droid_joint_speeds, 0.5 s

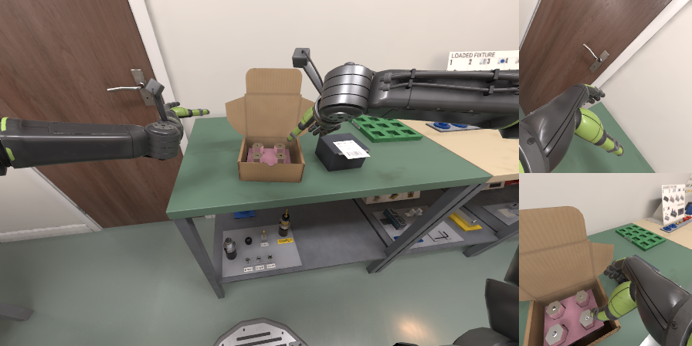R joints 128 47 -109 118 67 -82 134, 527 -187 1000, 47 33 -82, 62 -79 3, 73, tips 15 3 125, 21 91 126, 4 91 125, -13 92 121, -27 93 108. L joints 118 32 -124 100 -162 60 14, 678 131 1022, 82 -55 -15, -55 -83 0, 96, tips 15 12 123, 21 -106 124, 4 -107 125, -13 -107 122, -28 -104 102. Torso joints 256. Base. Head -8 41. Camera 105 -12 1232, 74 -10 -66, -14 -99 0

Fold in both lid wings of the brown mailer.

[-0.26, 0.29, -0.03, -0.10, -0.71, 0.55, 0.38, 0.24, 0.000, -0.007, -0.001, 0.000, 0.002, 0.000, 0.000, 0.002, 0.000, 0.000, 0.000, 0.000, 0.000, 0.000, 0.000, 0.00, 0.00, 0.00, 0.00, 0.00, 0.00, 0.00, 0.00, 0.000, 0.000, 0.000, 0.000, 0.000, 0.000, 0.000, 0.000, 0.000, 0.000, 0.000, 0.000, 0.000, 0.000, 0.000, -0.001, 0.000, 0.000, 0.000, 0.00, 0.00]
